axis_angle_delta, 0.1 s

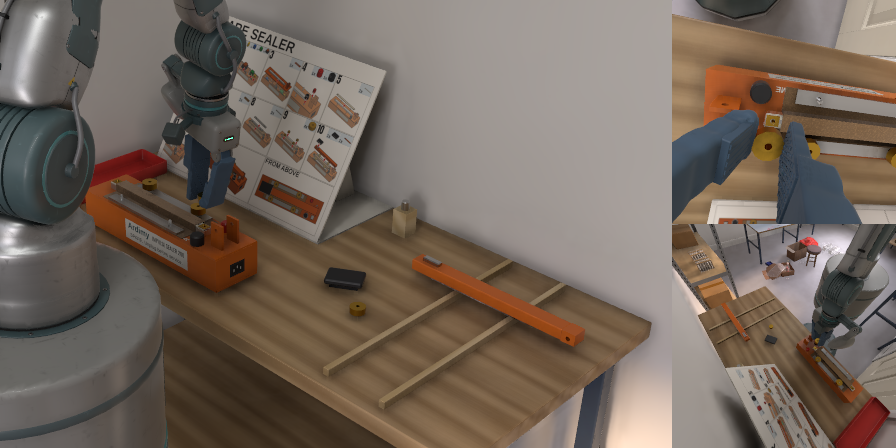R 413 235 136, 0 14 -99, -2 99 14, 22. Base. Camera -418 -1043 895, 58 67 -47, 77 -64 4

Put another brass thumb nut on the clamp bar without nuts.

position: -1.4 4.5 0.0; rotation: 0.09 0.00 1.00 5.0; gripper: 1.3
base: 0.0 0.0 0.0
